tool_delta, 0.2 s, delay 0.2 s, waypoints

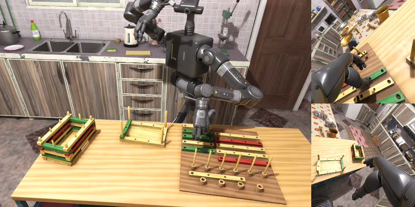R -35 304 1134, 0 100 0, -78 0 -63, 96, tips 15 -12 123, 21 106 124, 4 106 125, -13 107 122, -28 104 102. L 212 691 797, 0 100 1, 14 -1 99, 30, tips 15 -24 125, 23 -70 126, 6 -69 125, -10 -40 66, -21 -39 60. Base. Camera 806, 1 54 84, 100 -2 0

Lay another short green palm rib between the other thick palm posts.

R500500500500500500500t500500500 L488497558501500499499t500500500i500500500m500500499r500500499l500499500 B500500500
